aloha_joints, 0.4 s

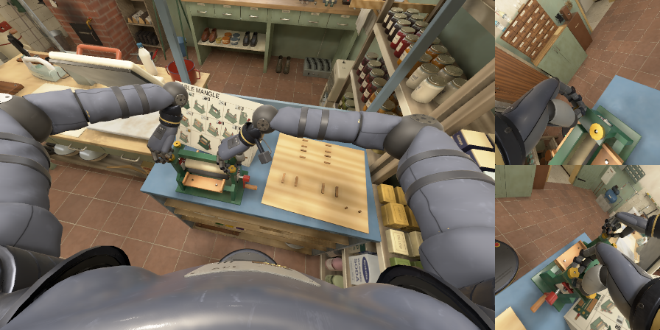R joints 74 20 -94 95 93 -49 -32, 429 76 220, 0 0 -100, -19 98 0, 13, tips 10 33 123, 25 62 125, 5 59 124, -10 41 58, -21 40 53. L joints 84 43 -104 88 93 -108 -168, 464 310 222, 0 0 -100, 83 -56 0, 0, tips 24 -42 120, 23 -53 123, 6 -62 125, -10 -40 58, -21 -40 52. Torso joints 910. Base. Camera 120 5 746, 52 3 -85, 6 -100 0
[1.459, 0.748, -1.817, 1.530, 1.628, -1.881, -2.928, 0.00, 0.024, -0.042, 0.120, 0.023, -0.053, 0.123, 0.006, -0.062, 0.125, -0.010, -0.040, 0.058, -0.021, -0.040, 0.052, 1.300, 0.346, -1.648, 1.663, 1.627, -0.855, -0.561, 0.13, 0.010, 0.033, 0.123, 0.025, 0.062, 0.125, 0.005, 0.059, 0.124, -0.010, 0.041, 0.058, -0.021, 0.040, 0.053, 0.910, 0.000, 0.000, 0.000]

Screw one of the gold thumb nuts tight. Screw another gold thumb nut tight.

[1.457, 0.747, -1.814, 1.540, 1.636, -1.878, -2.915, 0.00, 0.019, -0.053, 0.116, 0.022, -0.050, 0.121, 0.006, -0.050, 0.120, -0.010, -0.041, 0.058, -0.022, -0.041, 0.053, 1.301, 0.346, -1.650, 1.671, 1.620, -0.851, -0.554, 0.00, 0.012, 0.039, 0.121, 0.025, 0.059, 0.124, 0.006, 0.056, 0.123, -0.010, 0.041, 0.057, -0.022, 0.040, 0.053, 0.910, 0.000, 0.000, 0.000]
